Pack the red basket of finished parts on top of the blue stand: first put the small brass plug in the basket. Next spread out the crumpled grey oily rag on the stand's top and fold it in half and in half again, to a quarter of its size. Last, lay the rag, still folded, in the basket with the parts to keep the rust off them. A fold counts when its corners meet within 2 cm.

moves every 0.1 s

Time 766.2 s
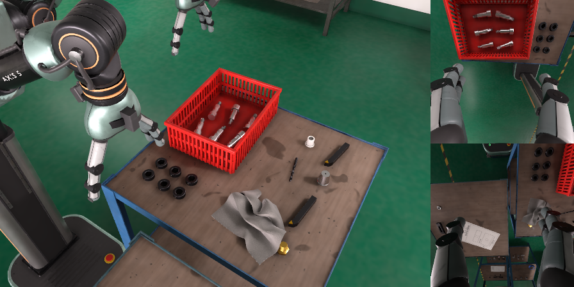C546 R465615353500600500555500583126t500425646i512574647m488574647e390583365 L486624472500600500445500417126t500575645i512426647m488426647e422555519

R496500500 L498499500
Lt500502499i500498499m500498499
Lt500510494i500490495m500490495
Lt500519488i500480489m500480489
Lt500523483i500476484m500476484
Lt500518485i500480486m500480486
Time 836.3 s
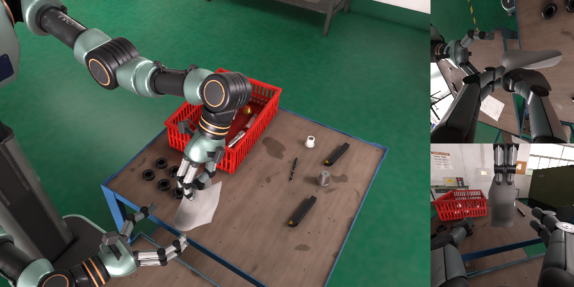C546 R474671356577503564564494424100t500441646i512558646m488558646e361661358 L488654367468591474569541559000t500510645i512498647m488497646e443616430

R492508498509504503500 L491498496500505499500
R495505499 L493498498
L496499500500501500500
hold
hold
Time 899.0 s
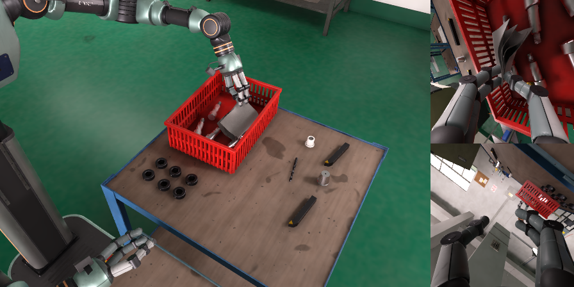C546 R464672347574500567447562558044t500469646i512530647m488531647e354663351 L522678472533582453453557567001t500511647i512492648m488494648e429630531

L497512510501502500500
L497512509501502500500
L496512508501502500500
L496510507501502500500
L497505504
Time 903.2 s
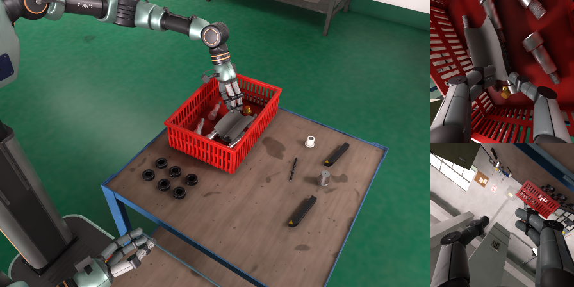C546 R464672347574500567447562558044t500469646i512530647m488531647e354663351 L516692481523588459456547577023t500521645i512481646m488481646e427633531

L495482504503498502500
L497475501501497501500
L498473498500497500500
L499471493500495499500
L498470485498490498500
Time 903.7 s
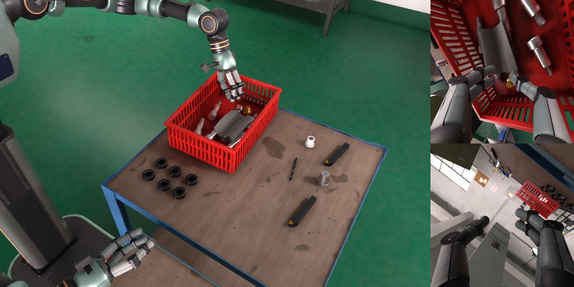C546 R464672348574500567447562558044t500469646i512530647m488531647e354663351 L515679480525590463450544575023t500521645i512481646m488481646e428624535

L498469477497487498500
L499469473497485498500
L500470473497486498500
L499475478498488498500
L499483485498492498500
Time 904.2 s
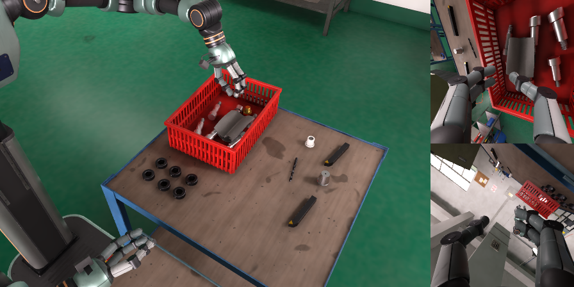C546 R464672347574500567447562558044t500469646i512530647m488531647e354663351 L516667469535587466437549560023t500521645i512481646m488481646e430623534

L498491493499496499500
L498496498
hold
hold
L491498492499499499500
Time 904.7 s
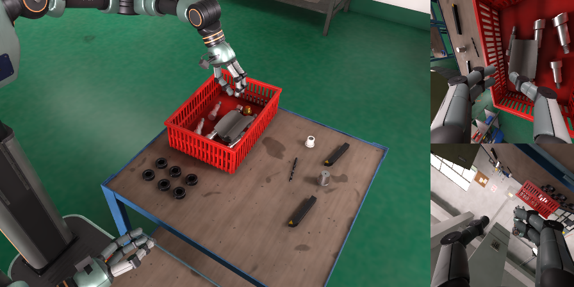C546 R464672348574500567447562558044t500469646i512530647m488531647e354663351 L516665467537587467435550558023t500521645i512481646m488481646e431624533

L483496483498497497500
L475493474498496496500
L470491468497496496500
L466492463497495496500
L465494462497495495500
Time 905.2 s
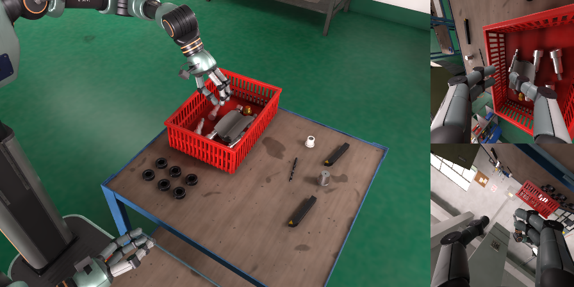C546 R464672347574500567447562558044t500469646i512530647m488531647e354663351 L503662451545582466434557550023t500521645i512481646m488481646e429625534

L466496461496495495500
L467497462496495495500
L468499464497495495500
L471501467497495496500
L473503470498495496500
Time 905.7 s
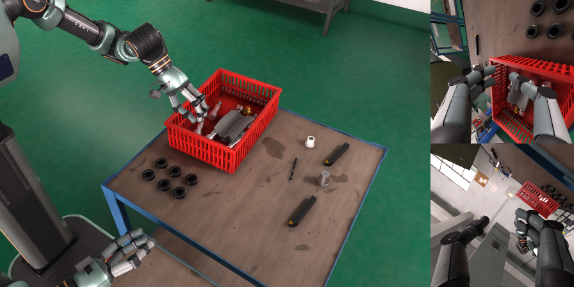C546 R464672347574500567447562558044t500469646i512530647m488531647e354663351 L488662433555576466436565540023t500521645i512481646m488481646e421656513

L474504471498496496500
L475503473498496497500
L479503477498497497500
L482503481498497497500
L488502489
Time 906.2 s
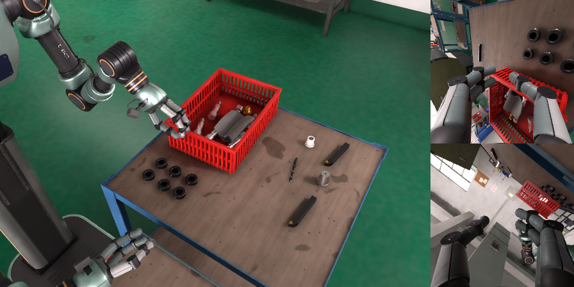C546 R464672347574500567447562558044t500469646i512530647m488531647e354663351 L478663421561572466437569535023t500521645i512481646m488481646e399676480

hold
hold
hold
hold
hold
